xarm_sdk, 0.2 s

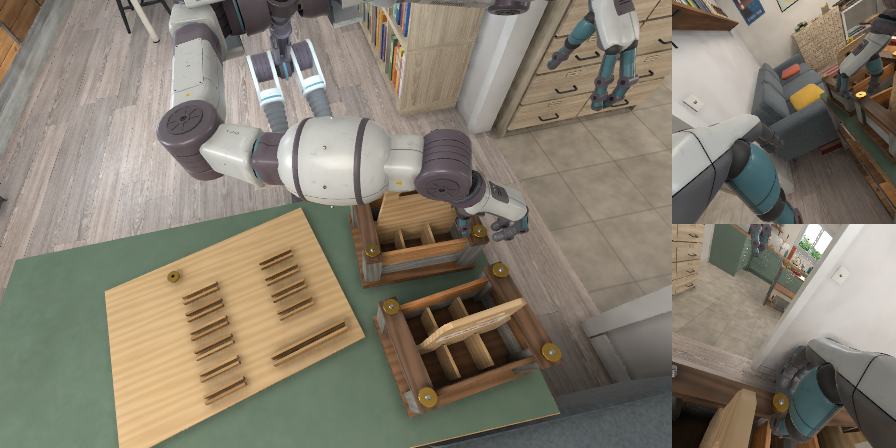R 869 200 916, 3 3 -100, 43 90 4, 40, tips 22 28 154, 33 88 154, 9 88 155. L 679 498 1046, 0 1 -100, -100 -1 0, 119, tips 21 14 152, 30 -130 154, 6 -130 154. Camera 1088 -155 1523, -49 11 -86, 34 94 -7
right.set_servo_cartesian([868.7, 199.5, 915.7, 177.7, 1.0, 154.7])
right.set_gripper_position(288)
right.move_thumb(21.8, 27.6, 153.6)
right.move_index(33.2, 88.3, 154.2)
right.move_middle(8.8, 88.4, 154.6)
left.set_servo_cartesian([679.4, 498.4, 1045.9, -179.8, 0.3, -89.7])
left.set_gripper_position(850)
left.move_thumb(21.4, 13.5, 151.9)
left.move_index(29.9, -129.6, 153.6)
left.move_middle(5.8, -130.1, 154.5)

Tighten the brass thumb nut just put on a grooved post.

right.set_servo_cartesian([865.6, 200.9, 913.3, 177.1, 0.2, 172.7])
right.set_gripper_position(260)
right.move_thumb(21.8, 31.6, 153.5)
right.move_index(33.2, 86.7, 154.7)
right.move_middle(8.8, 84.9, 154.6)
left.set_servo_cartesian([679.3, 498.4, 1045.8, -179.8, 0.3, -89.7])
